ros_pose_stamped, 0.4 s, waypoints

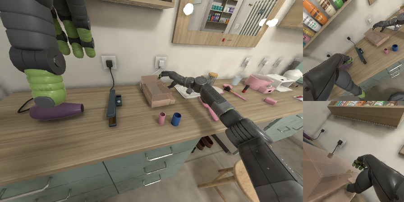R 783 -291 869, 53 50 -68, 50 47 73, 61, tips 15 10 125, 21 86 125, 4 87 125, -12 88 122, -27 87 110. L 369 18 1138, 0 0 -100, -100 0 0, 96, tips 15 12 123, 21 -106 124, 4 -106 125, -13 -107 122, -28 -104 102. Camera 237 -28 1179, 74 -27 -61, -28 -96 8
right_pose: {position: {x: 0.7826, y: -0.2905, z: 0.8692}, orientation: {x: 0.366, y: 0.842, z: 0.365, w: 0.157}}
right_gripper: {position: 0.0613}
right_thumb: {thumb_x: 0.0153, thumb_y: 0.0102, thumb_z: 0.1246}
right_index: {index_x: 0.0209, index_y: 0.0858, index_z: 0.1254}
right_middle: {middle_x: 0.0041, middle_y: 0.0871, middle_z: 0.1253}
right_ring: {ring_x: -0.0124, ring_y: 0.0876, ring_z: 0.1216}
right_little: {little_x: -0.0270, little_y: 0.0871, little_z: 0.1098}
left_pose: {position: {x: 0.3695, y: 0.0185, z: 1.1384}, orientation: {x: 0.708, y: -0.707, z: -0.001, w: 0.000}}
left_gripper: {position: 0.0960}
left_thumb: {thumb_x: 0.0150, thumb_y: 0.0120, thumb_z: 0.1231}
left_index: {index_x: 0.0211, index_y: -0.1056, index_z: 0.1242}
left_middle: {middle_x: 0.0040, middle_y: -0.1062, middle_z: 0.1253}
left_ring: {ring_x: -0.0126, ring_y: -0.1069, ring_z: 0.1215}
left_little: {little_x: -0.0282, little_y: -0.1044, little_z: 0.1022}

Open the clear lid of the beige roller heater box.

right_pose: {position: {x: 0.7881, y: -0.2714, z: 0.9192}, orientation: {x: 0.366, y: 0.840, z: 0.369, w: 0.153}}
right_gripper: {position: 0.0650}
right_thumb: {thumb_x: 0.0152, thumb_y: 0.0068, thumb_z: 0.1244}
right_index: {index_x: 0.0209, index_y: 0.0867, index_z: 0.1254}
right_middle: {middle_x: 0.0041, middle_y: 0.0861, middle_z: 0.1253}
right_ring: {ring_x: -0.0124, ring_y: 0.0873, ring_z: 0.1216}
right_little: {little_x: -0.0277, little_y: 0.0894, little_z: 0.1092}
left_pose: {position: {x: 0.3696, y: 0.0183, z: 1.1382}, orientation: {x: 0.707, y: -0.707, z: -0.001, w: 0.000}}
